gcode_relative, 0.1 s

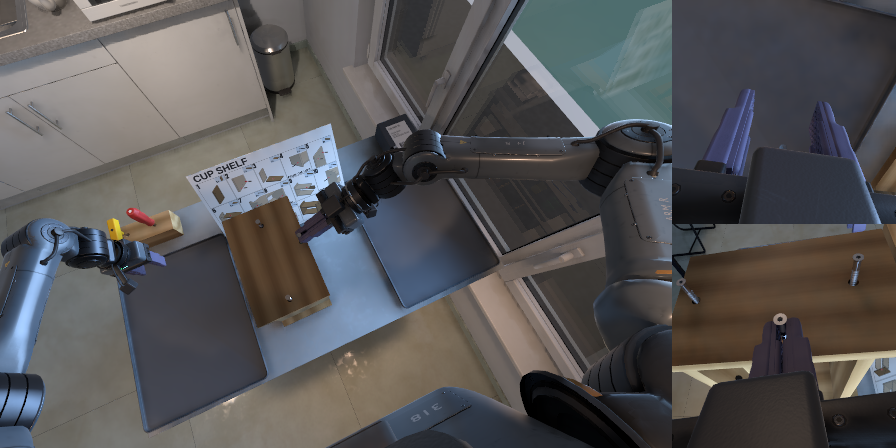R 400 -33 361, -8 89 -46, 100 9 0, 6. L 555 386 156, 0 -4 -100, 1 -100 4, 47. Base. Camera 209 -21 949, 30 -13 -94, -40 -92 0

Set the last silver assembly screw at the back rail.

T1 G91 G1 X0.0 Y0.0 Z-1.4 A0.0 B0.0 C0.0 S4.8
